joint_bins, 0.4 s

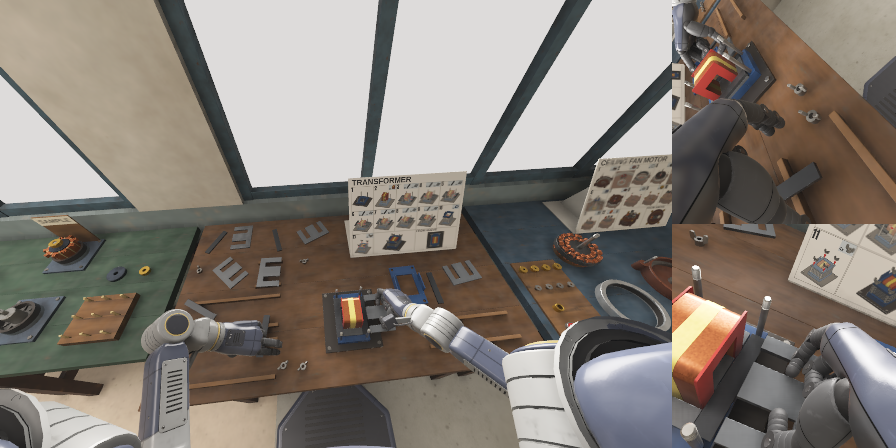R joints -71 -47 36 109 14 -30 50, 340 -166 836, 0 34 -94, 100 0 0, 20, tips 16 22 107, 17 70 108, 6 45 62, -10 43 56, -22 42 51. L joints -20 -16 37 109 48 -101 -107, 269 193 859, 12 -1 -99, 9 100 0, 96, tips 15 12 123, 23 -106 124, 6 -106 125, -10 -40 66, -21 -39 60. Torso joints 679. Base. Camera 109 -9 1540, 65 -7 -76, -10 -99 0

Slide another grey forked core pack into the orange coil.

133 135 123 129 121 124 130 13 128 128 128 128 128 128 128 128 128 128 128 128 128 128 128 128 128 128 128 128 128 128 254 128 128 128 128 128 128 128 128 128 128 128 128 128 128 128 128 128 128 128
